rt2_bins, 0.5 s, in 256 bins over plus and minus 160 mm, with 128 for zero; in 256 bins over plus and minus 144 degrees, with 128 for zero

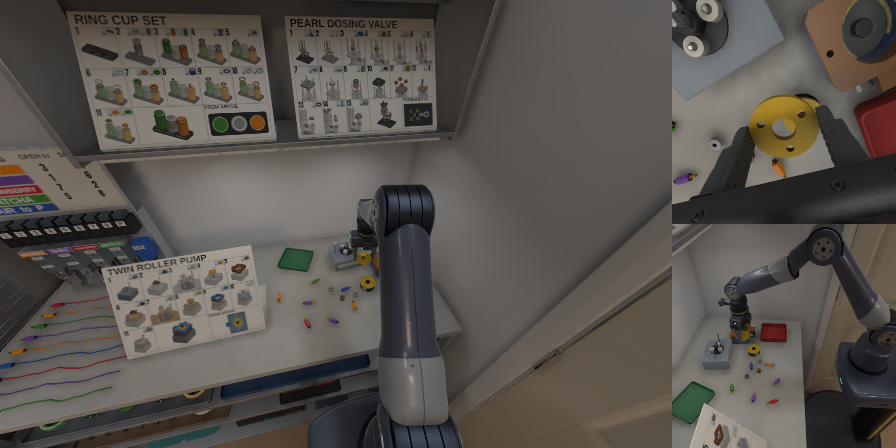R 600 -96 129, 0 0 -100, -13 -99 0, 58. Base. Camera 26 136 774, 77 -16 -62, -20 -98 0

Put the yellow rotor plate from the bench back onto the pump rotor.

0 207 155 150 128 128 116 143 128 128 128
